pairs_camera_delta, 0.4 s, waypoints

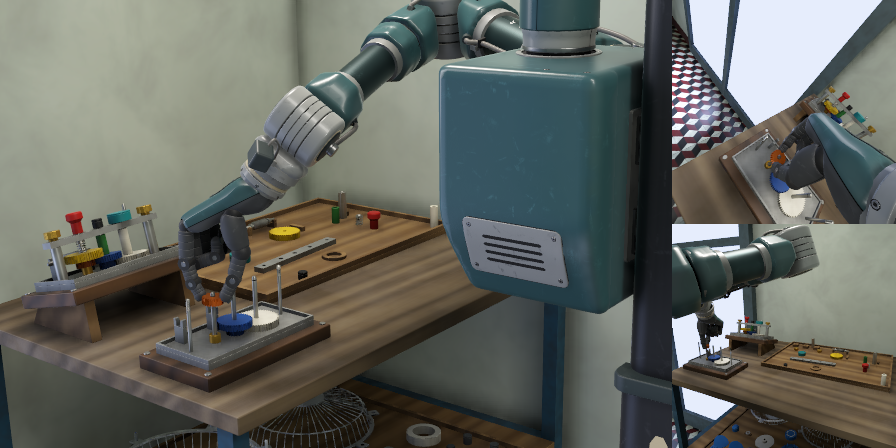R -145 78 1315, -2 99 15, -97 -6 24, 9, tips 16 30 124, 16 61 125, 7 45 63, -10 43 56, -22 42 51. Camera 518, -3 -96 -27

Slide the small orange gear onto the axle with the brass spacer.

position x=+0 y=+8 z=+4 rotation rx=+0.0 ry=+0.0 rz=+0.0 grip=-9 thumb thumb_x=+1 thumb_y=+10 thumb_z=-3 index index_x=+2 index_y=-10 index_z=-3 middle middle_x=+0 middle_y=+0 middle_z=+0 ring ring_x=+0 ring_y=+0 ring_z=+0 little little_x=+1 little_y=-1 little_z=+0
